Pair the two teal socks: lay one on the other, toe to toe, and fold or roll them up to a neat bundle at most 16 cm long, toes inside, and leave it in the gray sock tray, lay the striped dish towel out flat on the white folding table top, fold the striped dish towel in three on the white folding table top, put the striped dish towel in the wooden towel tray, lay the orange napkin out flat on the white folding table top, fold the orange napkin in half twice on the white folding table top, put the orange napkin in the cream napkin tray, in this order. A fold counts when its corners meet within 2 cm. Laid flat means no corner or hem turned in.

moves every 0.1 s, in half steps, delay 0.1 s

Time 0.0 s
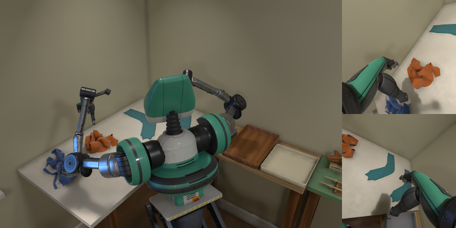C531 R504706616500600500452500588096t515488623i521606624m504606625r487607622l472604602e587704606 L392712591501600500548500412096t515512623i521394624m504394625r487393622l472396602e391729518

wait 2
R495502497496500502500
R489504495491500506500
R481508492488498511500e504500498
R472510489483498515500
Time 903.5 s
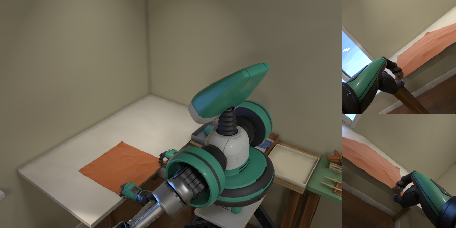C531 R489769562456584531431446548014t515534624i524562625m506562625r490540566l479539559e606721564 L447769507459584536564554445013t515466623i523438625m507438625r490460566l479461559e457710401

R496496502496498495500t500502500i500497500m500496500r500500499l500499500 L497496505496500495500t500501500i500499500m500501500
R496496502498500496500t500503499i500499500m500498499l501500500 L497496505496500495500t500499500i500501500m500501500
Rt501507498i500497499m500497499r500501498l500500498 L498496503497500498500t501493498i500504499m500504499r500500499l500500499
R500500500498500499500t500499500i500499500m500499500r500500501l500501500 Lt500497500i500503500m500502500r499500500l501500500
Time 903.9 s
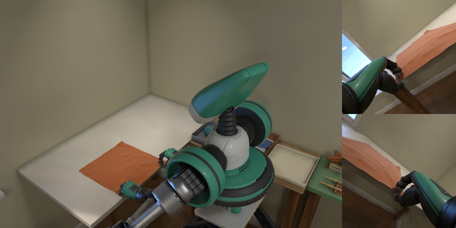C531 R488769562458586529429449549008t515536624i523560625m506559625r490540565l479539559e605721565 L446769507462586533565550443014t515467624i524439625m506439625r490460566l479461560e456709401

Rt500501500i500498500m500498500r500500501 Lt500497499m500502499r500500499l500500499
Rt500505498i499497499m500497499r500500498l500500499 Lt500493498i499503499m500504499r500500498l500500498
R500500500t501512496i499494498m500494498l501500497 Lt501488496i499506498m500506498r500500497l500500497
Rt501510497 Lt500504501i500499500m500499501r500500501l500500501
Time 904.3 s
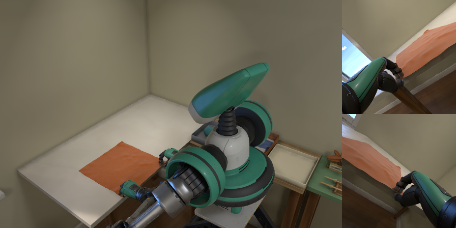C531 R488769562459586528429450549004t516539623i523558625m506557624r490540565l479540559e605721565 L446768508462587533565550443004t515462623i523442625m506443624r490460565l479461559e456709401

Rt501506498m500497499r500500497l501501498 Lt500503501i500500501m500499501
Rt500504499i500497499l500500498 Lt500499500i500502500m500501500r500499500l501500500
R499500502498500496500t501506498i499496499m499496499r500500497l500500498 L497500501498500496500t501491497i499505498m500504498r500500497l501500497
R497496505493500488500t501507498r500500497l500500498 L496498502492500490500t501488496i499507497m499506497r500500497
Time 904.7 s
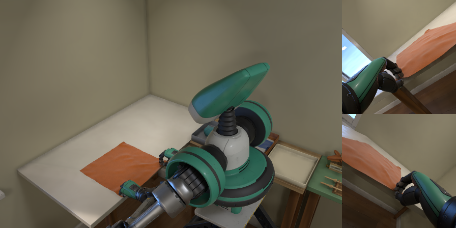C531 R488768562459587528429450550000t516543622i523556624m506556624r490540561l479540555e605720565 L446768508462587533565550443001t516460623i523444625m506444625r490459565l479461558e456709401

R494494506491502485500m500495498l500501498 L495496504490500486500i499505498r500500497l501500497
R495494504492502487500t501508497i500495498r500501497l500501498 L495496504490500489500r500500497
R496496502494500491500i500494498m500495498l500501498 L496496502493500493500l500500498
L499498502r500500497l500500498
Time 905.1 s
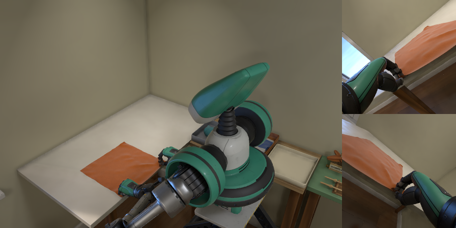C531 R488768563467591524425459553000t516544622i523556624m506554624r490541558l479541553e602720567 L445768508469591527569541440000t516458622i523445624m505445623r490460561l479461555e455708402

R500498500r499501499l500501499 Ll500500498
Lr500499497l500499498
Rr499501499
Rr500502499 Ll500499499
Lr500499499l500499499
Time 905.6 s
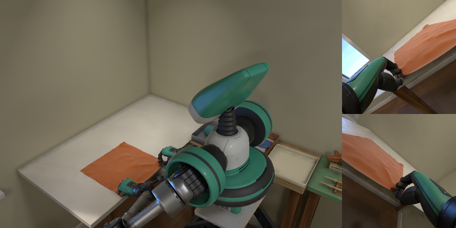C531 R488768563468592523425461553000t516544622i524555624m506554624r490543556l478542551e602720567 L445768508470592526570539440000t516458622i523445624m505446623r490458557l478459551e454707402

hold
Lr499499499l500499499
Lr499499499
R500498500 L500498500
R499492502 L500492500499500497500r500499499
R498482503 L497482501e491486499
R495472504498500499500 L496472502498502499500
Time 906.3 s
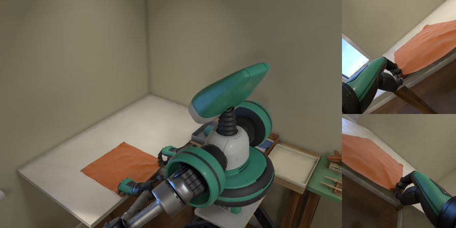C531 R487766563468592523425461553000t516544622i524555624m506554624r490543556l478542551e602719568 L445767508472592526570538440000t516458622i523445624m505446623r490458556l478458551e454707402

R495466504498500496500e492484516 L497466501
R498462503 L497464501498500496500
R499462502499500497500 L497462501
R499462502497500498500t500508497 L500462500
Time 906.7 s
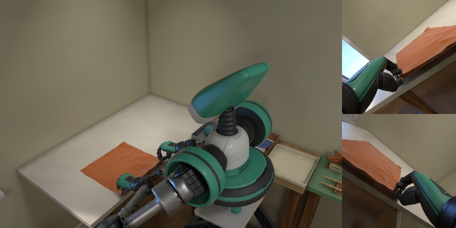C531 R487759564470593522424463553000t516544622i524555624m506554624r490543556l478542551e601717570 L444759509473593525570536439000t516458622i523445624m505446623r490457556l478458551e452703402

R499460502497500498500 L500462500498500499500
R499462502 L499460502497500498500
R499462502499500497500 L499460502
R499462502 L497462501499500497500
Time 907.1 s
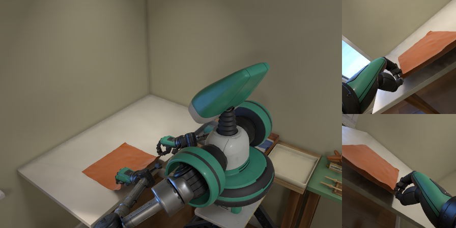C531 R487751564471594520423465554000t516544622i524555624m506554624r490543556l478542551e600715572 L445751509474594523571535438000t516458622i523445624m505446623r490457556l478458551e451700401

R499460502498500499500 L496460502499500497500
R499462502 L496462502497500498500
R496460502499500497500 L499462502
R496462502498500496500 L499462502498500499500e492480502
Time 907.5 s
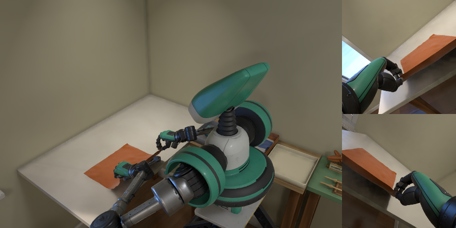C531 R486743564473594520423466554000t516544622i524555624m506554624r490543556l478542551e599713574 L444743509476594522571533438000t516458622i523445624m505446623r490457556l478458551e450697401

R497462501 L497462501
R497466501 L497464501499500497500
R497470501499500497500 L496468502
R498474503e490490512 L496474502498500499500
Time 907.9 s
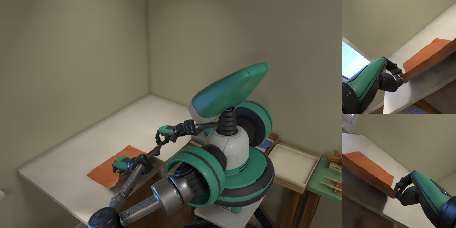C531 R486735565474595519422468555000t516544622i524555624m506554624r490543556l478542551e596711576 L443735509477595522572532438000t516458622i523445624m505446623r490457556l478458551e449694401

R499480502 L499482502
R500490500 L500490500
hold
hold
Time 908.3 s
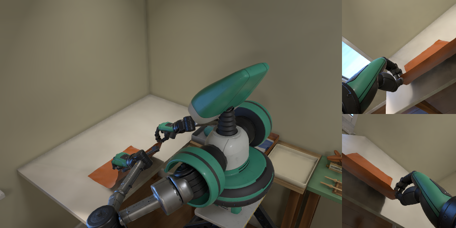C531 R485732565475595518422469555000t516544622i524555624m506554624r490543556l478542551e594710577 L443732509477595521572531438000t516458622i523445624m505446623r490457556l478458551e448693401

hold
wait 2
R495496504498498499500 L495496504498500499500
R490490508497498498500 L489490510498500496500
R484486514496500495500 L480486516496500495500
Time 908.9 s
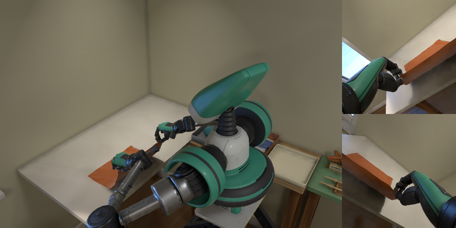C531 R485731565475595518422469554000t516544622i524555624m506554624r490543556l478542551e594710577 L443732510477595520572530437000t516458622i523445624m505446623r490457556l478458551e448692402

R479486517496500495500 L476484518496500495500
R476488518496500495500 L475486520496500495500
R476490518494500494500 L476490518496500495500
R476494518494500494500 L475494520495500497500
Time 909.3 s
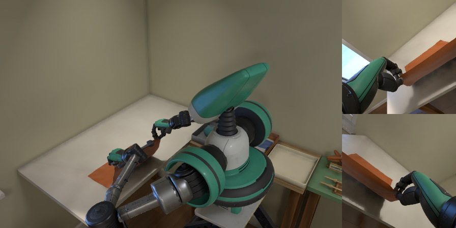C531 R481729568479597515421474555000t516544622i524555624m506554624r490543556l478542551e589710578 L438729513481597518573526437000t516458622i523445624m505446623r490457556l478458551e446692405

R476498518496500495500 L474496519495500497500
R474498519498500496500 L474498519496500495500e493492522
R474498519498500496500 L474498519496500495500
R474498519496500495500 L474498519496500495500
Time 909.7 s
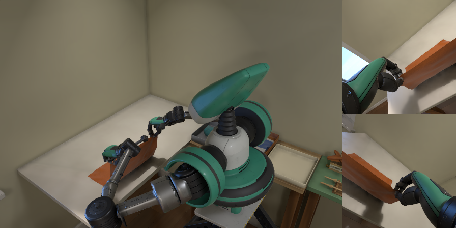C531 R475728573483598511420480556000t516544622i524555624m506554624r490543556l478542551e581710578 L432728518485598514574520436000t516458622i523445624m505446623r490457556l478458551e444690411

R474498519496500495500 L473498520496500495500
R473500520498500496500 L473500520498500496500
R473502520498500496500 L473502520498498496500
R475506520496500495500 L474506519496500495500
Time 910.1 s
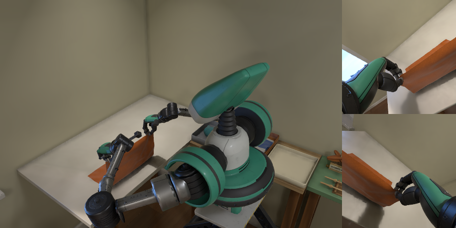C531 R470728576487599509419484556000t516544622i524555624m506554624r490543556l478542551e576710578 L427728521488599511574516435000t516458622i523445624m505446623r490457556l478458551e444691415

R475506520496500495500 L475508517495500497500
R475508520498500496500 L476510518495500497500
R474508519498500496500 L476510518498500496500
R476512518498500496500 L476510518498500496500
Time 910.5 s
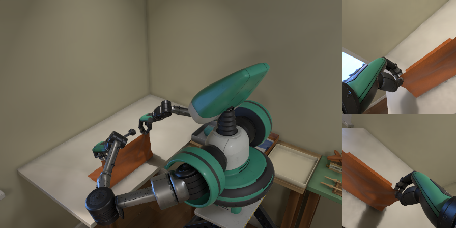C531 R464730581490599506418489556000t516544622i524555624m506554624r490543556l478542551e570710578 L421730526492599507575511435000t516458622i523445624m505446623r490457556l478458551e443691420

R476514518498502496500 L475512517
R477514516 L475514517497500498500
R477516516498500499500 L477516516498500496500
R479518517498500496500 L479516517498500496500
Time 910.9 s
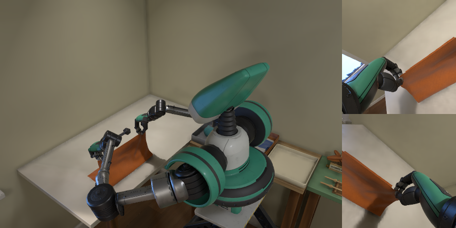C531 R458733585494600504418492557000t516544622i524555624m506554624r490543556l478542551e564709576 L415733530495600505575507434000t516458622i523445624m505446623r490457556l478458551e443692427

R479518517498500496500 L479516517e499498523
R479518515498500496500 L479518515497500498500
R481520514498500496500 L479520515497500498500
R481520514497500498500 L480522513498498496500
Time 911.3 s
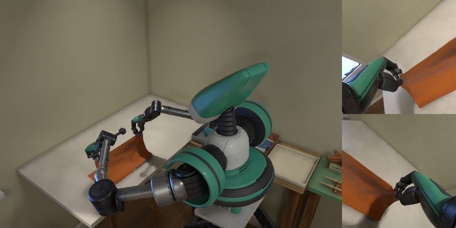C531 R454737588497600502418496557000t516544622i524555624m506554624r490543556l478542551e560709575 L411737533497600503575504434000t516458622i523445624m505446623r490457556l478458551e443692430

R481522514497500498500 L481522514498498496500
R481522514498500496500 L483522515497500498500
R482522512 L484524514497500498500
R483524511499500497500 L484524514498500496500
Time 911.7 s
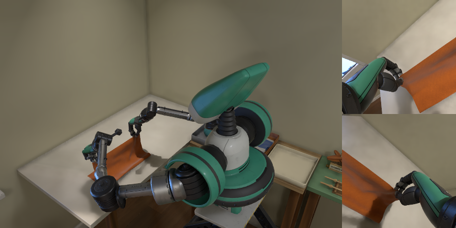C531 R450742591500600500418500557000t516544622i524555624m506554624r490543556l478542551e555709573 L407742536500600501576500435000t516458622i523445624m505446623r490457556l478458551e443693436

R485524512498500496500 L483524511498500496500
R484524514498500496500 L483524511498500496500
R484526514498500496500 L485524512497500498500
R485526512498500496500 L485526512497500498500
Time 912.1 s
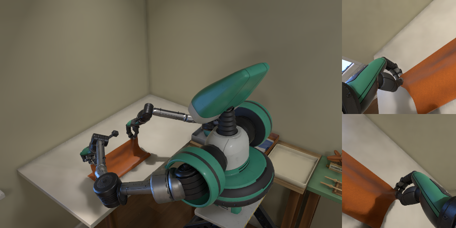C531 R446748594503600498418504557000t516544622i524555624m506554624r490543556l478542551e549708570 L403748539504600498576496435000t516457622i523445624m505446623r490457556l478458551e445695443

R486526510498500496500 L488526511498500496500
R488526511498500496500 L489528510498500496500
R489526510497500498500 L487526508497500498500
R490524508497500498500 L489526510497500498500
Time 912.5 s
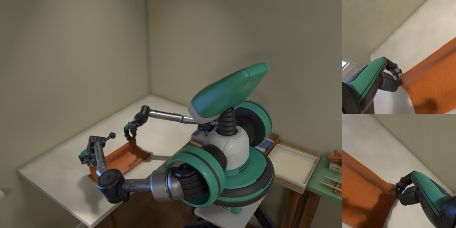C531 R444754596506600496418507557000t516544622i524555624m506553624r490543556l478542551e545707568 L401753541506600496575493435000t516457622i523445624m505446623r490457556l478458551e447696448

R491522506498500496500 L492522509497500498500
R492518505 L494518506
R496512502 L496512502498500499500
R499506502500500500500
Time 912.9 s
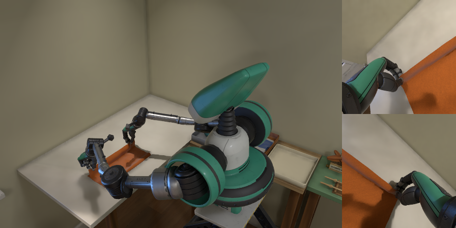C531 R442759598508599494418510556000t516544622i524555624m506553624r490543556l478542551e540706566 L399759543508599493575490435000t516457622i523445624m505446623r490457556l478458551e449697453

Rt500508497 L500500500
hold
hold
Rm500496498
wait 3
R501498498
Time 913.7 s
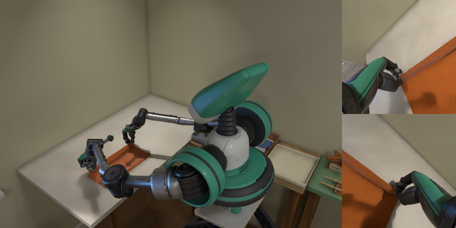C531 R441759598508599494418510556000t516545622i524555624m506553624r490543556l478542551e540706566 L399760543508599493575489435000t516457622i523445624m505446623r490457556l478458551e449697454

L500498500
hold
hold
L503498499
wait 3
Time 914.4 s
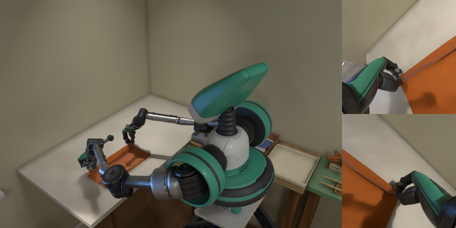C531 R441759598508599494418510557000t516545622i524555624m506553624r490543556l478542551e540706566 L399759543508599493575489435000t516457622i523445624m505446623r490457556l478458551e449697454

hold
R497502501499500497500 L496502502
R493504503 L492504505501500498500
R488508507499502497500 L490506508499500497500
R486510507 L490510508
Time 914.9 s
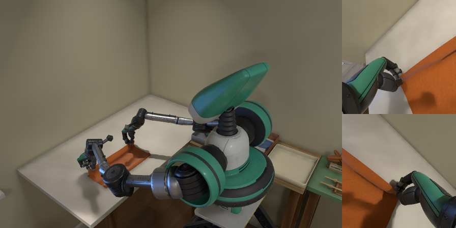C531 R440760598510599493419512557000t516545622i524555624m506553624r490543556l478542551e537705564 L397760544510599493575488435000t516457622i523445624m505446623r490457556l478458551e451697457

R488512507499500497500 L490512508498500499500
R491512506 L492514505
R495510504498500499500 L495510504498500499500
R498506503 L498508503
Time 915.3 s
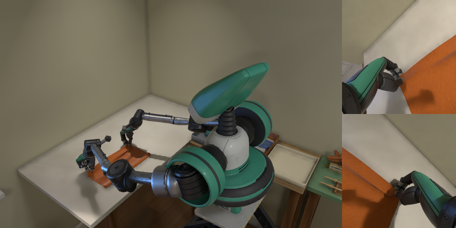C531 R438763600512599492419514557000t516545622i524555624m506553624r490543556l478542551e532702561 L396763545511599492575486435000t516457622i523445624m505446623r490457556l478458551e453696463

R497502501
hold
hold
hold
hold
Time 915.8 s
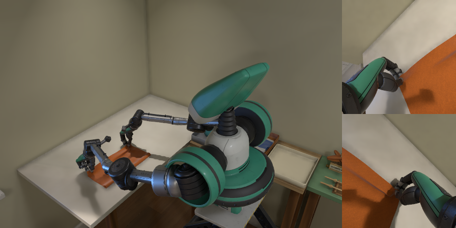C531 R438764600512599492419514557000t516545622i524555624m506553624r490543556l478542551e531701560 L396763545511599491575486435000t516457622i523445624m505446623r490457556l478458551e454696464

R501500503502500501500 L499500497
R500498504 L499500497500498500500
R500498504503500502500i498494498 L499498497
R500498504502500504500 L499498497
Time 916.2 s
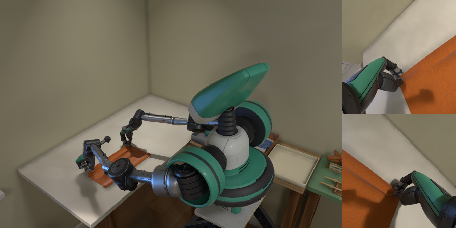C531 R437763600511599493419513557000t516545622i524555624m506553624r490543556l478542551e531702561 L395763545511599492575486436000t516457622i523445624m505446623r490457556l478458551e454696463

hold
R499498502
hold
hold
